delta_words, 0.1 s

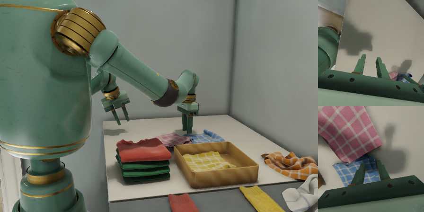R 122 385 1165, 1 100 -4, -33 4 94, 35. L -156 360 1213, 29 94 20, 89 -34 29, 30. Base. Camera 1222, 0 24 97, 100 -1 0

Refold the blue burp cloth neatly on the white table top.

R left 1 down 3 tipaway 0 L right 0 B500500500
